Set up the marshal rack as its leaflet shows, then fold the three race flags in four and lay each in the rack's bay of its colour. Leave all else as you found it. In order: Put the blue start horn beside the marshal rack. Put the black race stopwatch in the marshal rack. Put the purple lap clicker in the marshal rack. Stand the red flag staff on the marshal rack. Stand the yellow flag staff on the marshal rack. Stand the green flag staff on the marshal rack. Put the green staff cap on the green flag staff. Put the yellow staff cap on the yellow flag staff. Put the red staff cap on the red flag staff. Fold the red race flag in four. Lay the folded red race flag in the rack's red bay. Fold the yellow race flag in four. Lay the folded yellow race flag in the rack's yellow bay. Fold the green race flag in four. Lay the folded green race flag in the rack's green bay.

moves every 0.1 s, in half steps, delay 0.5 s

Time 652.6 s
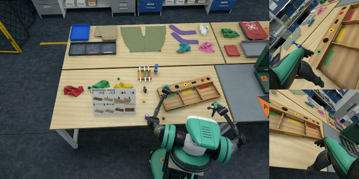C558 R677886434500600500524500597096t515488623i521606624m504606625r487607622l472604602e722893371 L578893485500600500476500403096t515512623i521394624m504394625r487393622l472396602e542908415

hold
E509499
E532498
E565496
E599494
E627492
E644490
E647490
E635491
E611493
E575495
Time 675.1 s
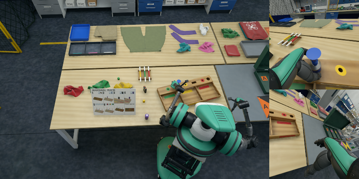C558 R720868438500600500554500584096t515488623i521606624m504606625r487607622l472604602e736877361 L612912520539586533563501422057t516490624i524419625m506418625r490458557l478459552e571909418

Lr500500501l500500501
hold
hold
L490478490
L479456481e484496505
L469432473
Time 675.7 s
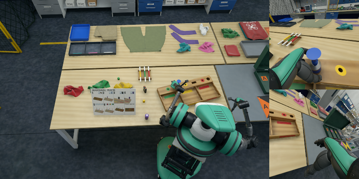C558 R720868438500600500554500584096t515488623i521606624m504606625r487607622l472604602e736877361 L612911520539586533563501422068t515495624i524412625m506412625r490460566l479461559e571909418

L463422471
L455426474498496500500
L447440478498488500500
L435458487496478502500
L426474493494470504500
L418484497494466504500e487494515
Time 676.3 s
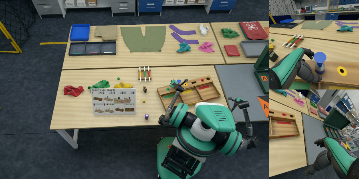C558 R720868438500600500554500584096t515488623i521606624m504606625r487607622l472604602e736877361 L608902516539586533563501422068t515495624i524412625m506412625r490459566l479461559e569909418

L416488497494466504500
L418490497494466504500
L422492495494464502500i500501500
L430496495494464502500t500495500i499503500m500502500r500500499
L438502493494464502500t500498500r500501500
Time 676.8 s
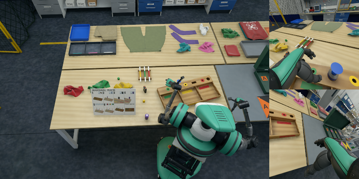C558 R720868438500600500554500584096t515488623i521606624m504606625r487607622l472604602e736877361 L592890512533587537575500434068t515495624i524412625m506412625r490459566l479461559e567908422

L442506492496466502500t500495500i500503500m500503500
L442506492496466502500t500490499i500506500m500506499r500500498l500500498
L440506492494466500500t500499500i500501500m500501500r500499500l500501500
L440504492494464500500t500495500i500504500m500503500r500499499l500500499e519500513
L440506492494464500500t500503500i500499500m500500501r500500502l500500501e541504514
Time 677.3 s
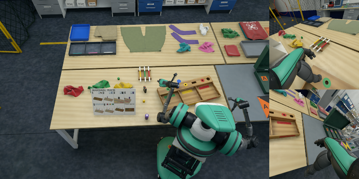C558 R720868438500600500554500584096t515488623i521606624m504606625r487607622l472604602e736877361 L572888512519589540591499459065t515493624i524414625m506413625r490459566l479461559e565906425

L442506490494466502500t500501500i500501500m500502500e553504518
L444506492494466502500e553502522
L444504494496466502500t500499500i500501500m500502500e539496526
L440504494496464500500t500495500i500502500m500502500r500500499e533492529
L438506493494464500500t500498500m500502500r499500500e521488529
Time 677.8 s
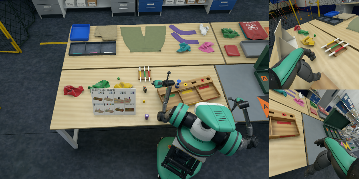C558 R720868438500600500554500584096t515488623i521606624m504606625r487607622l472604602e736877361 L556890510506591540599498489055t515487624i524418625m506417625r490459565l479461559e566906427

L438506493494466502500t500496500i500503500m500502500r500500499e513486527
L440510494496468502500t501491499i500505500m500505499r500500497l500500498e517486527
L458530504498478502500t500498500i500501500m500501500r501500500l501500500e521494513
L481550515t500501500r500500501l500500501
L493552516t499505500
